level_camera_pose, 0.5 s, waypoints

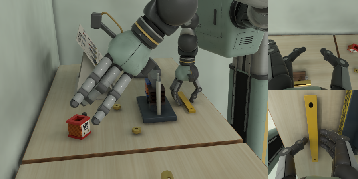R 184 500 1225, -3 100 -1, -99 -3 -13, 35, tips 0 -24 143, 23 28 147, 0 28 146, -23 28 146. L -97 222 597, -72 70 0, 0 -1 100, 41, tips 0 30 144, 23 -101 130, 0 -29 146, -23 -102 130. Base. Camera 517, -2 34 94, 100 5 0
R546625556497600499401497487035t500500500i500500500m500500500r500500500 L476556399428570500500499600041t500500500i500500500m500500500r500500500 B500500500

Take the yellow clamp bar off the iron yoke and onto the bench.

R546622556497600498401497487056t500482502i500503500m500502500r500504500 L476556399428570500500499600042i500499499m500499500
